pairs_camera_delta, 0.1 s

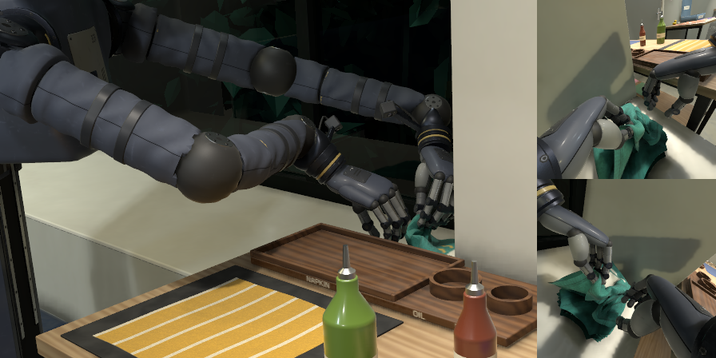R 197 89 1495, 29 88 38, 85 -6 -53, 24, tips 15 27 124, 21 67 125, 4 66 125, -13 67 122, -28 69 109. L 266 69 1546, -32 95 -3, -38 -10 92, 0, tips 17 -46 123, 21 -59 127, 4 -54 125, -12 -50 122, -28 -51 110. Base. Camera 652, -7 -96 -27

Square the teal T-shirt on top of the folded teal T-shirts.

R: position x=-6 y=-6 z=-18 rotation rx=-1.5 ry=-1.6 rz=+0.4 thumb thumb_x=+0 thumb_y=+0 thumb_z=+0 index index_x=+0 index_y=+0 index_z=+0 middle middle_x=+0 middle_y=+0 middle_z=+0 ring ring_x=+0 ring_y=+0 ring_z=+0 little little_x=+0 little_y=-1 little_z=+0 | L: position x=+0 y=+0 z=+0 thumb thumb_x=+1 thumb_y=-10 thumb_z=-4 index index_x=+0 index_y=+12 index_z=-5 middle middle_x=+0 middle_y=+4 middle_z=-2 ring ring_x=+0 ring_y=-1 ring_z=+0 little little_x=+0 little_y=+0 little_z=+0 | base forward=+0 left=+0 turn_left=+0.0
